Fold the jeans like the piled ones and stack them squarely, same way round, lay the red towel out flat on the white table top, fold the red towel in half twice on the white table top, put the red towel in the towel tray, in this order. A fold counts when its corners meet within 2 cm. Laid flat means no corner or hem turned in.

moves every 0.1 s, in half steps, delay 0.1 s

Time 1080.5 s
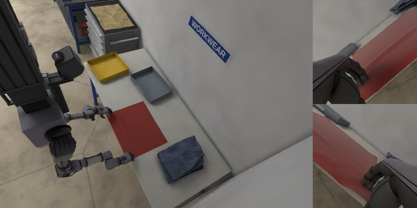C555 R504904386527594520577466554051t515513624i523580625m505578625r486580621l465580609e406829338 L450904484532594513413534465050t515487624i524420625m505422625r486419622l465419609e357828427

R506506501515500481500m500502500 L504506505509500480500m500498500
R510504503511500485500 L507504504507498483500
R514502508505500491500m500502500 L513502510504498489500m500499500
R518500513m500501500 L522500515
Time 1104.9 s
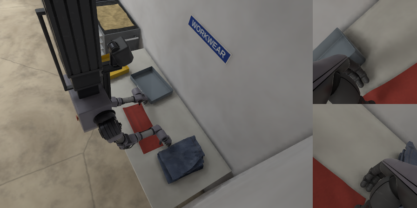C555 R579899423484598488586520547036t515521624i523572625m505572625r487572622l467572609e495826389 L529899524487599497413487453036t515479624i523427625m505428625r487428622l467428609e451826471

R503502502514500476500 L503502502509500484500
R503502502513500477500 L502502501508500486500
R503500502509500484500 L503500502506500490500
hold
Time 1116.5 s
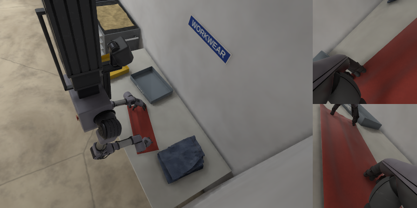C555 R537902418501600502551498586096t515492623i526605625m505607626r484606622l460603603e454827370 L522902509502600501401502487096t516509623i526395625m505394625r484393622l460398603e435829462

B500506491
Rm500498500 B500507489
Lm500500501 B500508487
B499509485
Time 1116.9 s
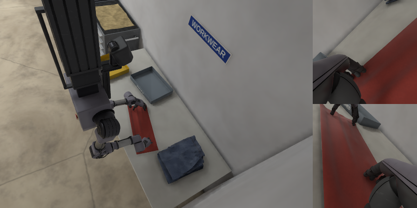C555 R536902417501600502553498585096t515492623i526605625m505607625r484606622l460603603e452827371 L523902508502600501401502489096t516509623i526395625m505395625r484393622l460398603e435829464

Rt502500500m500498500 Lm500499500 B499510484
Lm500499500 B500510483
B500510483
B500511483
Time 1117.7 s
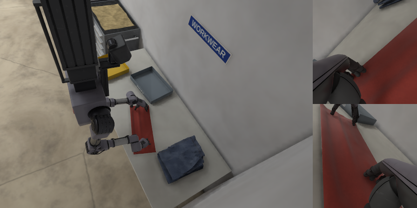C555 R531902415501600502561498579096t516492623i526605625m505606625r484606622l460603603e444827378 L528902508502600501400502499096t516508623i526395625m505394625r484393622l460398603e436829472

B500510484
B500508486
B500508487
B500507488
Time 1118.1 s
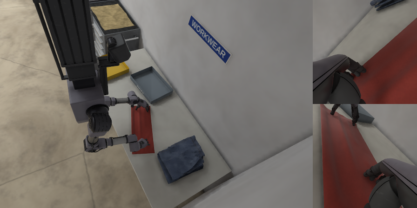C555 R529902415501600502565498576096t516492623i526605625m505606625r484606622l460603603e440827381 L530902507502600500400502504096t515508623i526395625m505393625r484393622l460398603e437829476

Lt501500500m500501500 B500506490
Rm500498501 B500505492
B500504494
B499503495
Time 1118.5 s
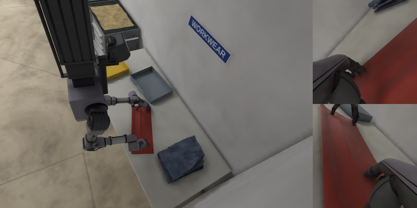C555 R528902414501600502567498574096t516492623i526605625m505607625r484606622l460603603e437827384 L532902507502600500400502507096t515509623i526395625m505394625r484393622l460398603e437829479

hold
Lt500499500
hold
hold
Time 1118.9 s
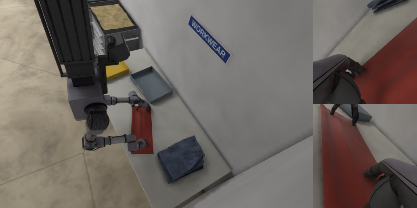C555 R527902414501600502568498574096t516492623i526605625m505606625r484606622l460603603e437827384 L532902506502600500400502508096t516509623i526395625m505393625r484393622l460398603e437829479

R498500499 L498500499500500500500m500501501
hold
hold
Rm500499500 Lt500503500
hold
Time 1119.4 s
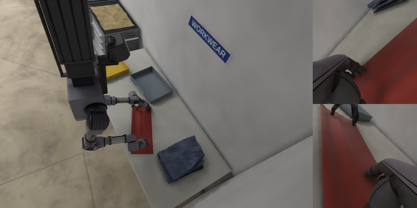C555 R527902414501600502568498574096t516492623i526605625m505605626r484606622l460603603e437827384 L532902506502600500400502507096t516509623i526395625m505393626r484393622l460398603e437829479

Lt500503500
Rm500500499
hold
hold
Rt499500500m500501501
hold
Rm500501500 Lm500501500
Lt499500500
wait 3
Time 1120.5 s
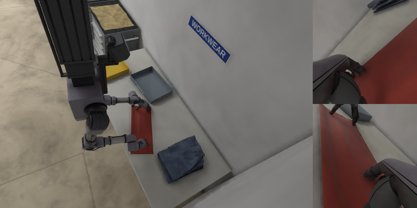C555 R527902414501600502568498574096t516492623i526605625m505606625r484606622l460603603e437827384 L532902506502600500400502507096t515512623i526395625m505394625r484393622l460398603e437829479

hold
Lt500501500
hold
Lm500501500
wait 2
Lt500499500
hold
B500502497
B502508488
B504518475
B506527462
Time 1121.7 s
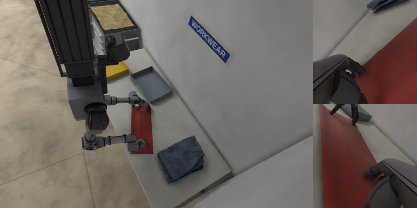C555 R527902414501600502568498573096t515492623i526605625m505607625r484606622l460603603e436827386 L532902506502600500400502509096t515512623i526395625m505394625r484393622l460398603e438829480

B509536450
B511542440
Lm500499500 B513548431
B514551426
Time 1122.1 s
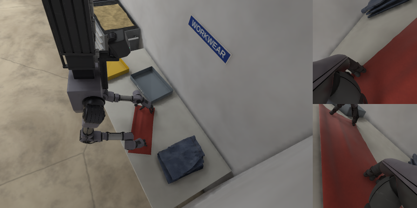C555 R523902416501600502578498563096t515492623i526605625m505607625r484606622l460603603e429827400 L541902506502600500403502522096t515512623i526395625m505395625r484393622l460398603e444829493

B514553423
B515555421
Lm500499500 B515554422
Rt501500500 B514551427
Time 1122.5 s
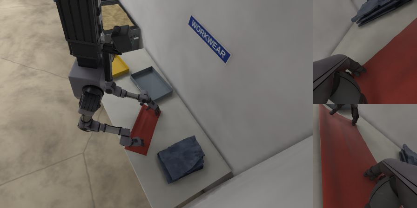C555 R518902419501600502590498544096t515492623i526605625m505607625r484606622l460603603e423827424 L556902503502600500410502544096t515512623i526395625m505394625r484393622l460398603e458829512

B512546433
Lm500499500 B511540442
B509534451
B506526462
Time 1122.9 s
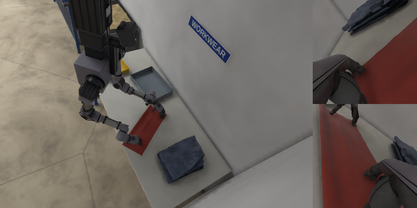C555 R514902424502600501597498524096t515492623i526605625m505607625r484606622l460603603e422827451 L569902498502600500421501562096t515512623i526395625m505394625r484393622l460398603e477829528

Rt501500500 B503517475
L497502497 B501508489
hold
Lm500499501
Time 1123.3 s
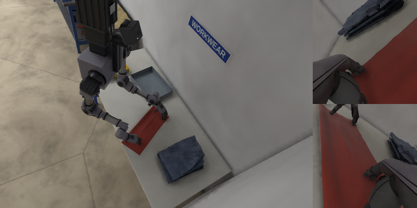C555 R513902425502600501598498517096t516492623i526605625m505607625r484606622l460603603e423827456 L572902496502600499425502567096t515512623i526395625m505394625r484393622l460398603e481829531

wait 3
L500500500
hold
Lm500500499
R500500500 Lm500501499
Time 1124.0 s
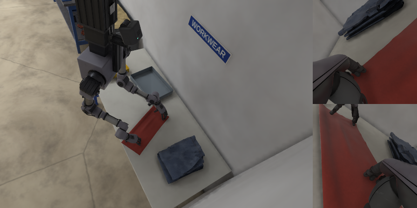C555 R513902425502600501598498518096t516492623i526605625m505607625r484606622l460603603e423827456 L572902495502600499425502566096t515512623i526395625m505393625r484393622l460398603e480829531

Rt499500500
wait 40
R500502500 L500502500
L500504500
R500504500 L500506500
hold
Lm500500501
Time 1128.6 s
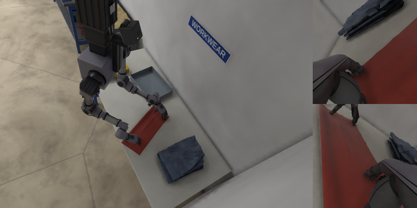C555 R513902425502600501598498518096t516492623i526605625m505607625r484606622l460603603e423827456 L572902495502600499425502566096t515513622i526395625m505394625r484393622l460398603e481829531

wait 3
Lt501499500
Rm500500501
R496504501500502500500 L499504498501502502500
R491504503502506499500 L505504492501506502500t500500499
R487504505504508500500m500499500 L510504488501508502500t500502499
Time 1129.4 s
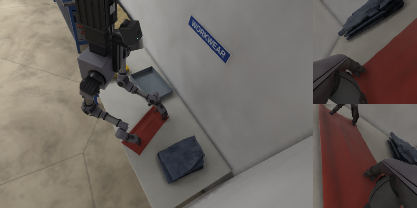C555 R513902425502600501599498517096t516492623i526605625m505607625r484606622l460603603e423827456 L572902495502600499426502567096t515513622i526395625m505394625r484393622l460398603e481829531

R483504506506510500500t501500500 L512504485501510502500t499503499
R483504506506510500500 L511504483501510502500t500500501
R484504508509510501500 L511504483501510502500t500498502
R486504507509510501500m500499500 L511504483501512502500
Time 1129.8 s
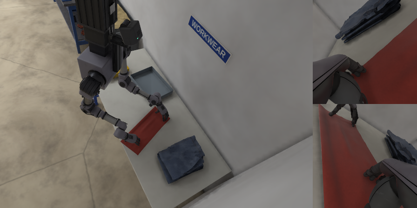C555 R510902426502600504599498511096t515492623i526605625m505607625r484606622l460603603e420827458 L575902492502600499430503571096t515514621i526395625m505394625r484393622l460398603e485829530

R486504507509512501500t502500500 L511504483501512502500
R486504509508512499500 L511504483501510502500
R486504509510510498500 L511504483501510502500t500497501
R488504507510510498500 L511504483501510502500m500499500
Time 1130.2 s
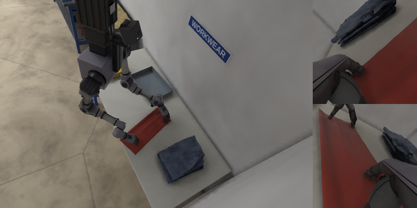C555 R508902427502600510600497503096t516492623i526605625m505607625r484606622l460603603e418826458 L578902489502600499436502577096t515514623i526395625m505394625r484393622l460398603e490828528

R488504507511510500500 L510504481501512502500
R488504509510510498500m500498501 L510504481501512502500
R488504509510510498500 L508504482501510502500
R486504509510510498500t499500500 L508504482501510502500
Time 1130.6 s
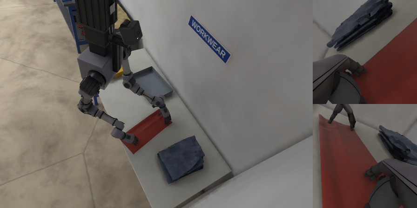C555 R507902429504599516600496496096t516492623i526605625m505607625r484606622l460603603e415825458 L581902485501600499442502581096t515513623i526395625m505393625r484393622l460398603e495827526

R486504509510510498500m500498500 L508504482500510500500
R488504509510510498500 L508504482500510500500t500498501
R489504510511510496500 L508504482501510502500m500501500
R489504510511510496500 L508504482501510502500
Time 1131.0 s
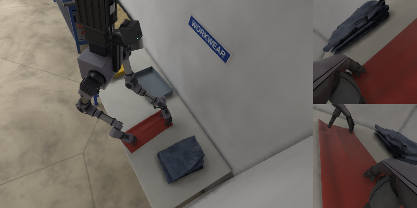C555 R505902431507597522599496488096t516492623i526605625m505606625r484606622l460603603e413824458 L583902482502600499447502585096t515513623i526395625m505393625r484393622l460398603e499825524

R488502509511510496500 L506504483500510500500
R488504509509508497500m500501500 L505504483500510500500
R489504510509508497500 L506504481501510502500
R491502510511510494500 L508504480501510502500
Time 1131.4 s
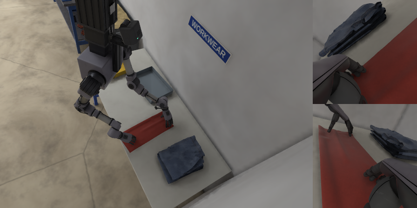C555 R503902432511595528598494482096t516492623i526605625m505605625r484607622l460603603e410824458 L585902478502600499453502588096t515513623i526395625m505394625r484393622l460398603e504823522

R491502510511510494500 L506504483500510500500
R491504510511508494500 L505504483500510500500
R491504510511508494500 L505504483501510502500m500499500
R492502507509508495500 L505504483501508502500
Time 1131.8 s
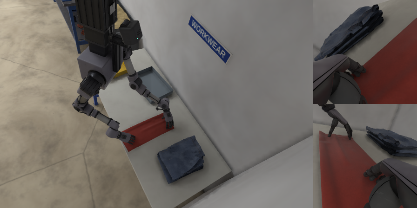C555 R502902434517593534596492475096t516492623i526605625m505606625r484607622l460603603e407823458 L587902475502600499460502591096t515512623i526395625m505394625r484393622l460398603e509820520

R494502507
Rr500499500
R497504503 Lm500500501
Rr500499500
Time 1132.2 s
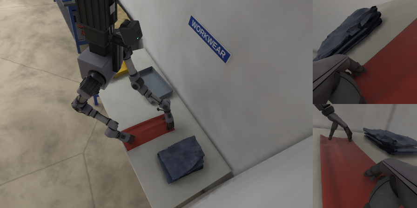C555 R501901435520591537595491471096t516492623i526605625m505606625r484606622l460603603e406822458 L588902472501600499463501593096t515512623i526395625m505393625r484393622l460398603e512819519

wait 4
Lt499499500
hold
hold
Rt499500500
hold
Rr500500501
Lt501499501m500500499
Lt501500500
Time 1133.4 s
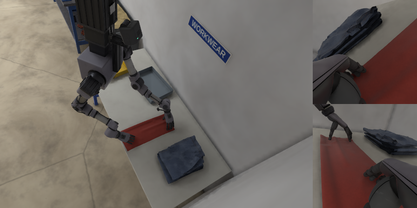C555 R501902435520591537595491471096t516492623i526605625m505606625r484606622l460603603e406822458 L588902472501600498463502593096t514512623i526395625m505393626r484393622l460398603e512819519

hold
hold
Lm500500501
Rt498500500r500499500
Rr500499499
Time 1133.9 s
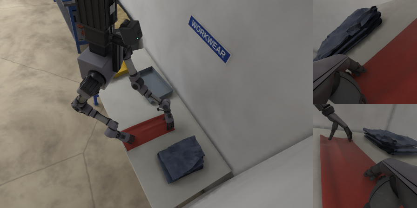C555 R501901435520591537595491471096t516492623i526605625m505606625r484606622l460603603e406822458 L588902472501600499463502593096t515512623i526395625m505393625r484393622l460398603e512819519

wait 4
Rr500500501
Lt500501500
Lt500502499m500501501
Lt500503499
Lt500503498m500501500
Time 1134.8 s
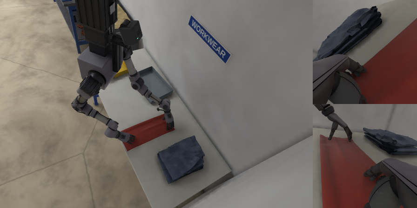C555 R501901435520591537595491471096t516492623i526605625m505606625r484606622l460603603e406822458 L588902472501600499463502593096t515514622i526395625m505394625r484393622l460398603e512819519

Lt500499500
Rr500501500 Lt500498501
Lt500497502
Rr500500499
hold
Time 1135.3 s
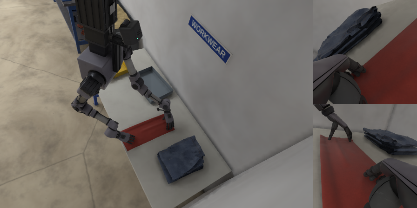C555 R501901435520591537595491471096t516492623i526605625m505606625r484607622l460603603e406822458 L588902472501600499463502593096t515514623i526395625m505393625r484393622l460398603e512819519

Rt499501500
Lt500498501m500501501
hold
Rr500500501
Lt500498501
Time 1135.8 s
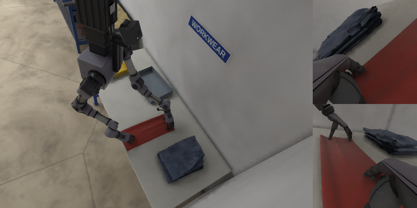C555 R501902435520591537595491471096t516492623i526605625m505606625r484607621l460603603e406822458 L588902472501600499463502593096t515513623i526395625m505393625r484393622l460398603e512819519

hold
hold
Rr500499500
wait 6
Lm500501500
hold
hold
hold
Lm500502500
Rt498501501
hold
Rt498501500
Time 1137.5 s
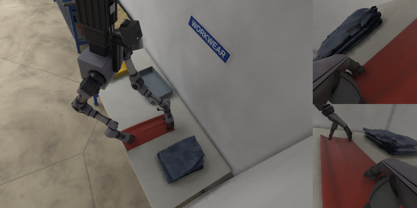C555 R501901435520591537595491471096t516492624i526605625m505606625r484606622l460603603e406822458 L588902472501600499463502593096t515512623i526395625m505394625r484393622l460398603e512819519

Rt498500499
hold
hold
hold
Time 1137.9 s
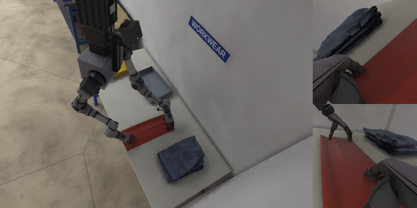C555 R501902435520591537595491471096t516492623i526605625m505606625r484606622l460603603e406822458 L588902472501600499463502593096t515512623i526395625m505394625r484393622l460398603e512819519

Rt498502501 Lm500501501
Lt501498500
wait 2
Rt499500500
hold
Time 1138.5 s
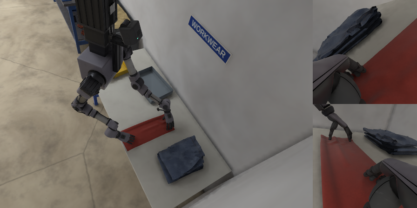C555 R501901435520591537595491471096t516493624i526605625m505606625r484606622l460603603e406822458 L588902472501600498463502593096t516511623i526395625m505394626r484393622l460398603e512819519

Lm500502501
Lt500499500
hold
Lt500498500
Lt500498500m500501500
hold
hold
Lt500498501
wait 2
R499500503t498501501i500499501r500499500 L496500501t499498501i500501500r500501500
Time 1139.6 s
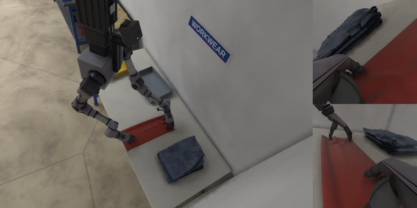C555 R501901435520591537595491471096t516493624i526605625m505606625r484606622l460603603e406822458 L588902472501600499463502593096t516508623i526395625m505394625r484393622l460398603e512819519

R498478501t499507502i500496501m500497500r500496500l501497502 L494476502t499490502i500504501m500504500r500504500l501503501
R499454498t499507501i499493501m500493500r501493500l501495503 L489452506t499491501i499507500m500507500r501507500l501505503
R504450494t500506500i499491500m500490500r501491500l502493504 L477442513t500494500i499507499m500509500r501509500l501507503
R514458493t500500499i499490500m500489500r501490500l502492504 L465448519t500498500i499506499m500510500r501510500l501505503
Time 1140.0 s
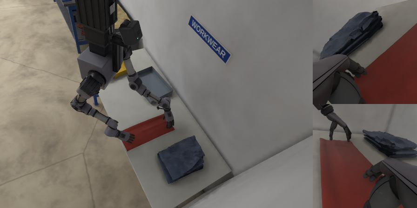C555 R502894435520591537595491471083t515500625i525597626m505599625r485599622l461597606e404821460 L585894474501600499463501593081t515499625i525405626m505401625r485401622l461403606e505822520

R523468494499494498500t500501499i500497500m500495500r500495500l501496502 L455458523496498501500t500497500i500498500m500501500r501506500l501504502
R533474496494488496500t500502500i500497500m500495500r500495500l501497501 L449468523492494503500t500486500i500503501m500503500r500505500l501504502
R544480499491482493500m500499500l500498501 L445480525486490503500t500499500i500503500m500502500r500501500l500502501
R554484501488478492500t501511501i499493500m500496500 L443488525482486504500i500502500m500505500r500502500l501502501
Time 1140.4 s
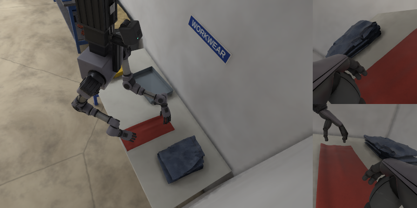C555 R507889434520591535597488477076t515501625i525591626m505592625r485592622l463592608e406822459 L576887478501600495460505592070t515492625i525407626m505405625r485408622l462408608e495826523

R560486501488476490500t500502500i500499500m500499500 L440492529481484505500i500501499
R560486501488476490500t500506500i500497500m500497500 L441492526480484503500
R559486499488476490500t500496499i500503500m500501500 L441494526480484503500
R559486499488476490500m500501500 L441494526481484505500
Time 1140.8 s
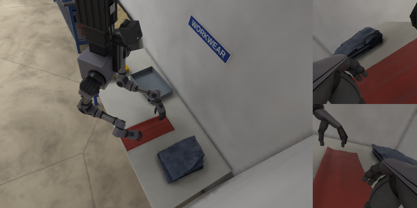C555 R519886434520593531598480496067t515507625i524588626m505590625r485591622l463591608e416826457 L564885483500598482450516585073t515497625i524410625m505409625r485409622l463409608e479829531

R562486501488474490500m500501500 L441492526481484505500
R556486501488476492500 L444494523480486503500
R536490499492486495500 L463496516486490503500
hold
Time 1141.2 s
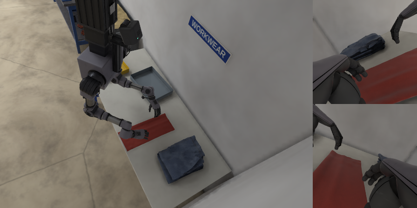C555 R531883433522594526595474514073t515503624i524590626m505591625r485591622l463591608e427829453 L553883488500595469441525576073t515497625i524410625m505409625r485409622l463409608e464829540

hold
R500500500500500500500
hold
hold
B499498502
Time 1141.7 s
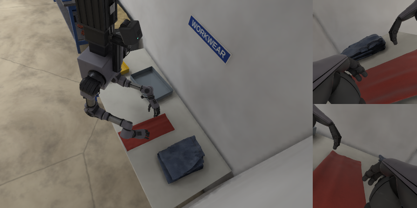C555 R532883434522594525595474515073t515503624i524590626m505591625r485591622l463591608e429829453 L552883488499595468440525576073t515497625i524410625m505409625r485409622l463409608e463829541

B497493507
B494486514
L497502497 B491478522
B487470530
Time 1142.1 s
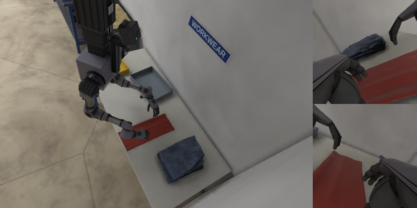C555 R531883433521594526595474518073t515503624i524590626m505591625r485591622l463591608e428829451 L550883488500595468438525574073t515497625i524410625m505409625r485409622l463409608e460829539

B485463536
B482456543
B480451548
B478446554
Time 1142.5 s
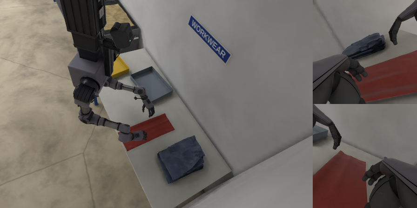C555 R525883429518594528592474528073t515503624i524590626m505591625r485591622l463591608e422829437 L538883486504595468430526566073t515497625i524410625m505409625r485409622l463409608e445829529

B478442558
B476437563
B475433566
B474432567
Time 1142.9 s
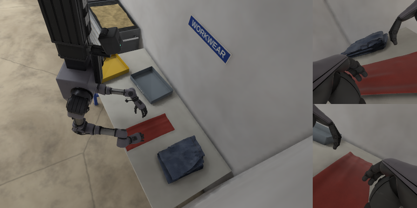C555 R518883423513594531586474544073t515503624i524590626m505591625r485591622l463591608e415829414 L521883481509595469419526553073t515497625i524410625m505409625r485409622l463409608e423829508

B474431568
R502500498 B474430569
B474431568
B475433566
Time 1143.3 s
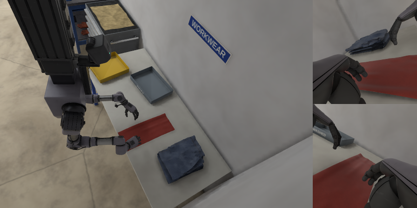C555 R511883413506594533574474562073t515503624i524590626m505591625r485591622l463591608e412829378 L501883471516595472410526534073t515497625i524410625m505409625r485409622l463409608e397829471

B476437563
B477441559
B478445555
B480449550
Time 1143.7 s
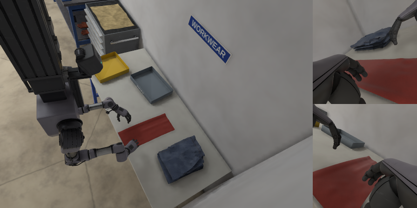C555 R507883406500594533564474573073t515503624i524590626m505591625r485591622l463591608e415829358 L488883461520595474405526520073t515497625i524410625m505409625r485409622l463409608e387829448

B482454546
B484461539
B486468532
B489476524
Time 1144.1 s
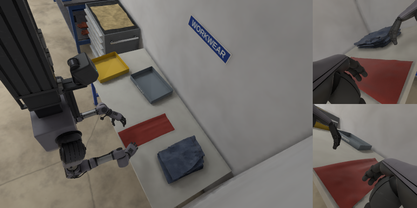C555 R505883399496594533554474580073t515503624i524590626m505591625r485591622l463591608e420829339 L479883451523595477404526507073t515497625i524410625m505409625r485409622l463409608e380829424

B493483517
B496491510
hold
hold
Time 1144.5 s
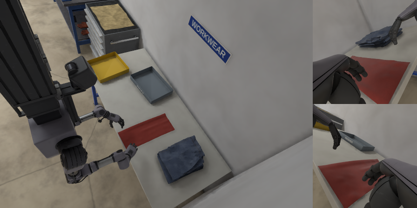C555 R505883397495594533550474582073t515503624i524590626m505591625r485591622l463591608e423829331 L477883447524595478403526503073t515497625i524410625m505409625r485409622l463409608e378829414

hold
hold
hold
hold
